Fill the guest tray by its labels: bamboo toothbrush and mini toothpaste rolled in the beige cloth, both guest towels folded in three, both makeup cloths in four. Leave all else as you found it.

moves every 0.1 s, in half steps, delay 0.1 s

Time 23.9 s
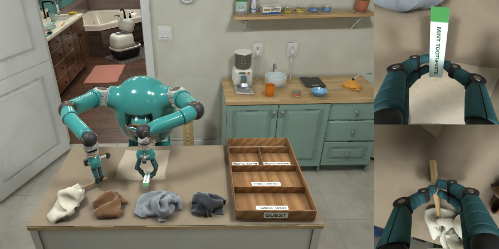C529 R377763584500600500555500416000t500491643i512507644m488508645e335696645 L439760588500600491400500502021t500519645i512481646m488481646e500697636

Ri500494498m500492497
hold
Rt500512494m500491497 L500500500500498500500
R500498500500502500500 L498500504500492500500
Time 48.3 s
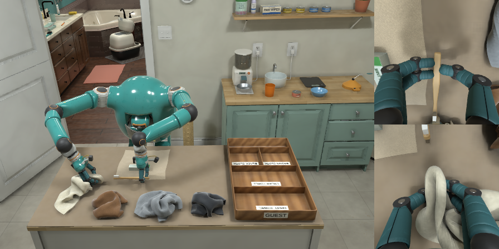C529 R373766586550587495491500400003t500491643i512512646m488512646e311706656 L435766587500600500496500400006t500512629i512490630m488489629e492699633

L522486528
L520488531
L518490531
L516490527
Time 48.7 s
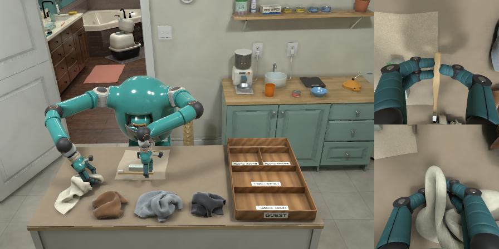C529 R373766586550587495491500400003t500491643i512512646m488512646e311706656 L440763593500600500496500400006t500512629i512490630m488489629e499696636

L512492523
L509494517
L505496510
hold
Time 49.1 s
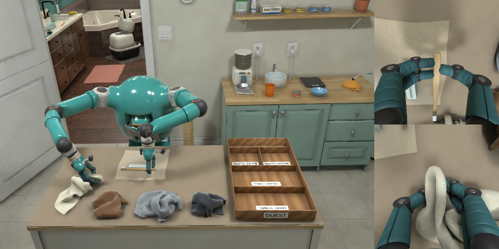C529 R373766586550587495491500400003t500491643i512512646m488512646e311706656 L442762598500600500496500400006t500512629i512490630m488489629e504695638

hold
hold
R498500500 L501500508
R494500498 L504500520m500511494
R490498499 L502500528
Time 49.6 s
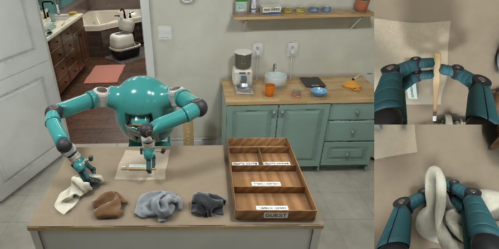C529 R373766586550587495491500400003t500491643i512512646m488512646e311706656 L442761599500600500496500400006t500512629i512490630m488489629e506694639

R490498499 L502500532
R490498499t500505498i500495498m500493498 L503500536e517488511
R490498499t500504499i500496499m500494498 L503500538
R492496501t500502499i500497499m500496498 L505500536
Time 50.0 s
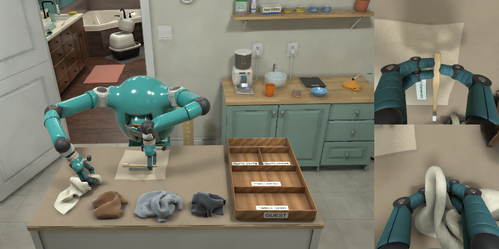C529 R371765586550587495491500400004t500491644i512512646m488512646e310706656 L443761607500600500495500400006t500512629i512490630m488489629e509692641

R494496500t500502499m500496498 L504500532
Rt500499500i500499499m500498499 L502502532
R498498498t500495501i500502500m500502500 L502504532
Rt500484502i500513501m500512501 L502508530
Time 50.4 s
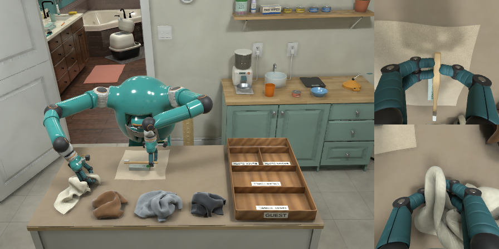C529 R370765586550587495491500400005t500490644i512512646m488512646e310706657 L444762613500600500496500400006t500512629i512490630m488489629e512692642

R498498500t500492501i500505501m500505500 L502510528
Rt500487501i500511501m500512500 L502512522
R500496500t500489500i500511500m500511500 L501512514
R502490500500500504500i500510500 L500514506
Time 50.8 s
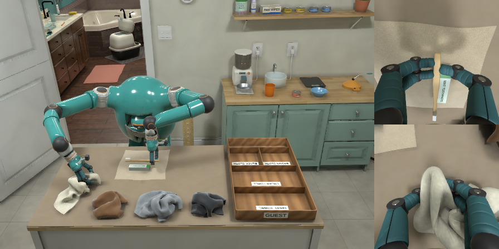C529 R369765586550587495491500400024t500479645i512520647m488519647e310706657 L444764619500600500496500400006t500512629i512490630m488489629e514692643

R504480502501500510500 L500516504
R508468503501500516500e516464493 L500518502
R510462505502500520500 L500518500
R512458505502500522500 L500518500
